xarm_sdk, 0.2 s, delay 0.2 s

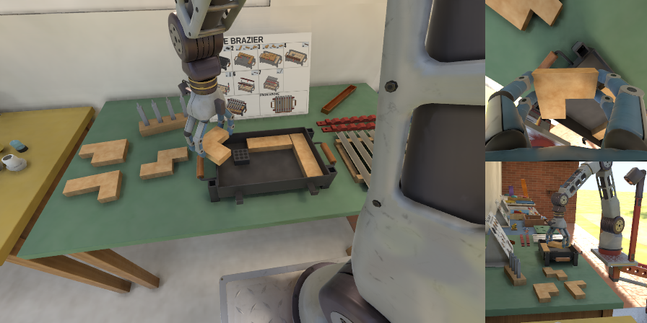R 718 209 135, 1 1 -100, 70 -71 0, 91, tips 18 -55 147, 18 52 147, -18 52 147, -18 -55 146. Base. Camera 308 180 503, 65 -9 -76, -14 -99 0
arm.set_servo_cartesian([717.7, 209.2, 134.7, -180.0, -0.5, 44.4])
arm.set_gripper_position(615)
arm.move_thumb(18.4, -54.8, 147.4)
arm.move_index(18.4, 52.5, 146.9)
arm.move_middle(-18.4, 52.4, 147.0)
arm.move_ring(-18.4, -54.9, 146.5)
base.move(0.0, 0.0, 0.0)

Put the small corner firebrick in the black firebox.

arm.set_servo_cartesian([732.5, 189.5, 136.0, -179.9, -0.5, 27.2])
arm.set_gripper_position(515)
arm.move_thumb(18.4, -25.9, 145.4)
arm.move_index(18.4, 5.6, 137.9)
arm.move_middle(-18.4, 5.5, 138.0)
arm.move_ring(-18.4, -4.9, 137.5)
